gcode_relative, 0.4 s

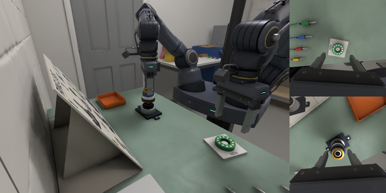R 464 -117 994, 0 1 -100, -57 -82 0, 63. L 442 203 983, -1 0 -100, -35 -94 0, 79. Base. Camera 875 302 1223, -62 -67 -41, -73 68 0

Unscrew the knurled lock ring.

T1 G91 G1 X0.1 Y0.0 Z-0.1 A0.0 B0.1 C-27.0 S63.1
